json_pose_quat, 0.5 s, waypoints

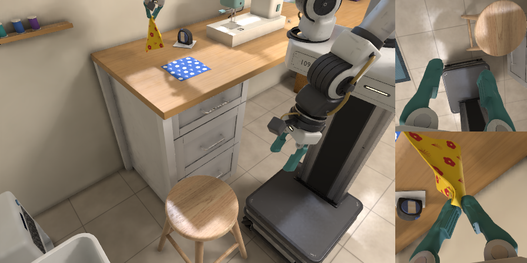R 304 -717 1018, 2 -44 -90, 89 -41 22, 2. L 457 40 922, 24 -11 -97, -42 -91 0, 43. Camera 846 219 1332, -48 -58 -66, -77 64 -1
{"right": {"position": [0.304, -0.717, 1.018], "rotation": [0.199, 0.832, 0.506, -0.110], "gripper": 0.002}, "left": {"position": [0.457, 0.040, 0.922], "rotation": [0.029, 0.969, -0.211, 0.128], "gripper": 0.043}}

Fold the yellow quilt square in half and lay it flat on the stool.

{"right": {"position": [0.311, -0.700, 1.062], "rotation": [0.217, 0.831, 0.504, -0.095], "gripper": 0.000}}
